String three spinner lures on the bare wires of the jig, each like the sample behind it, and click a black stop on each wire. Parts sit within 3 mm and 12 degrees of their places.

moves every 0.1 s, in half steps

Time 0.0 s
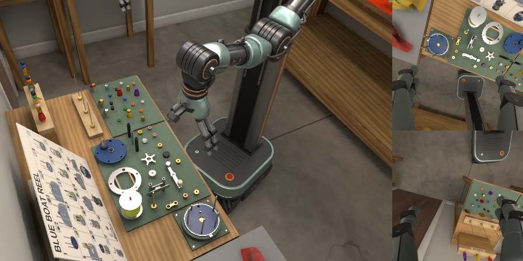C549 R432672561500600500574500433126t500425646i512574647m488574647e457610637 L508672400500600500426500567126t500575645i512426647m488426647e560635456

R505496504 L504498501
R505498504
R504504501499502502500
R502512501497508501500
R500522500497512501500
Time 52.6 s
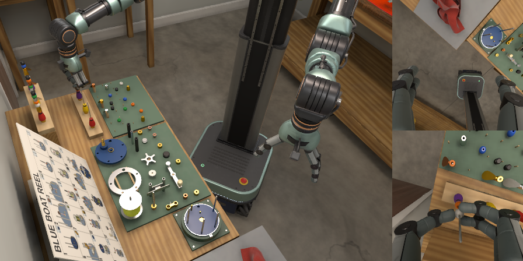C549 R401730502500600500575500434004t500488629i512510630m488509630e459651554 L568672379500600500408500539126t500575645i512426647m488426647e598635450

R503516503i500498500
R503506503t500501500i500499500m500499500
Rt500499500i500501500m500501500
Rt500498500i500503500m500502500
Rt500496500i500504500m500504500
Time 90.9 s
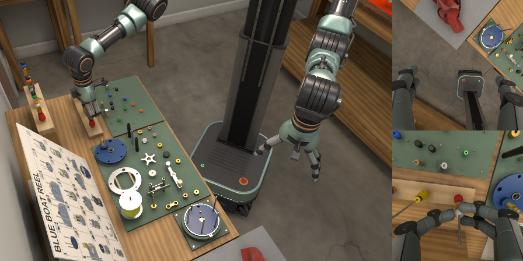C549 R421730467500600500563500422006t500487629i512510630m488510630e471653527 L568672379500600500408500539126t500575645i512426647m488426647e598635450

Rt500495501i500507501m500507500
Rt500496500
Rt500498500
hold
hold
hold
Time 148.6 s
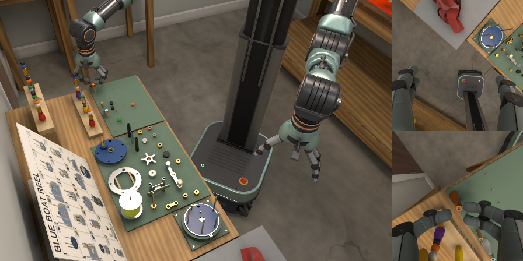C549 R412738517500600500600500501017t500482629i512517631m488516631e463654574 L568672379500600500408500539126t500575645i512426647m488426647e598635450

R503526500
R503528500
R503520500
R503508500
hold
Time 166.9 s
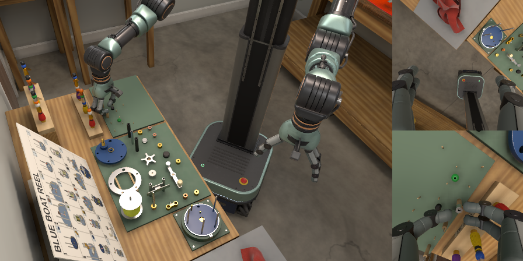C549 R432740483500600500454500411016t500483629i512516631m488516630e477664547 L568672379500600500408500539126t500575645i512426647m488426647e598635450

R502520501
R502510501
hold
hold
Rt500505500i500496500m500496500
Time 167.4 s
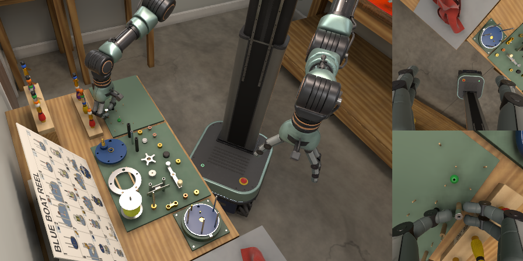C549 R432744483500600500454500411016t500483629i512516631m488516630e477664545 L568672379500600500408500539126t500575645i512426647m488426647e598635450

Ri500495500m500495500
Rt500505500i500495500
Rt500503500i500495500m500495500
Rt500503500i500495500m500495500
Rt500500501i500495500m500495500
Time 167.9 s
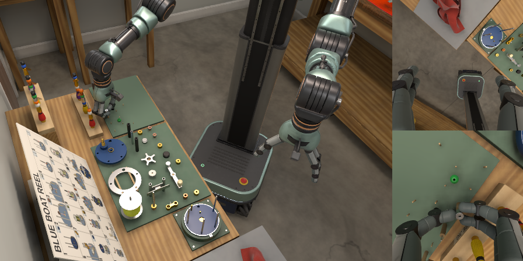C549 R432744483500600500454500411004t500489629i512509631m488510631e477664545 L568672379500600500408500539126t500575645i512426647m488426647e598635450

Rt500498500i500495500m500500499
Rt500500499i500499499m500499499
Rt500503498i500499498m500498498
Rt500503499i500500499m500498500
hold
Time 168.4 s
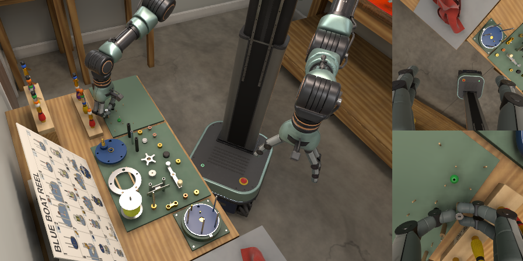C549 R432744483500600500454500411002t500489629i512507630m488509630e477664545 L568672379500600500408500539126t500575645i512426647m488426647e598635450

R502492501m500498500
R502472501m500498499
R502446501t500502499i500499499
R502418501
R500396500
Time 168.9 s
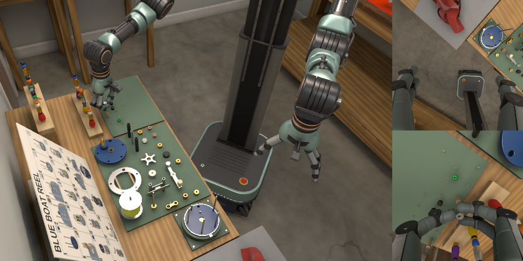C549 R432731482500600500455500411002t500489629i512507630m488508631e476663549 L568672379500600500408500539126t500575645i512426647m488426647e598635450

R491392486500502500500i500498500m500498499
R480406472t500503499
R465432449m500497499
R459460435i500498499
R463486442
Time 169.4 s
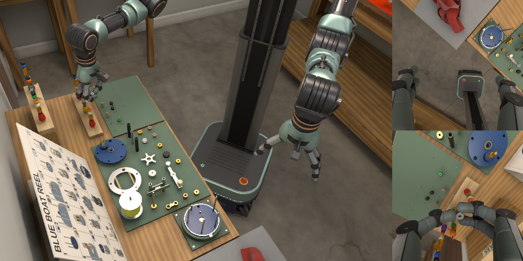C549 R424713471500600500454500411000t500490629i512507630m488508631e470657539 L568672379500600500408500539126t500575645i512426647m488426647e598635450

R473500458
R487506481
hold
hold
hold
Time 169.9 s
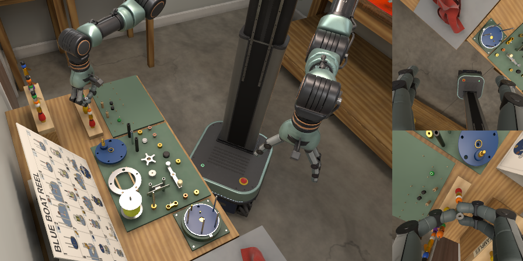C549 R421714467500600500454500411000t500490629i512507630m488508631e469653532 L568672379500600500408500539126t500575645i512426647m488426647e598635450

hold
hold
R503498500
hold
R502500501
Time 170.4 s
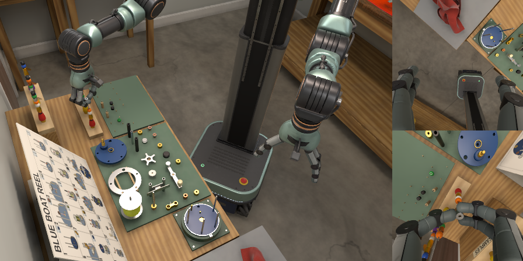C549 R421715467500600500454500411000t500490629i512507630m488508631e469653532 L568672379500600500408500539126t500575645i512426647m488426647e598635450

R502502501
R503502500
R503504500
R503506503
R503508503
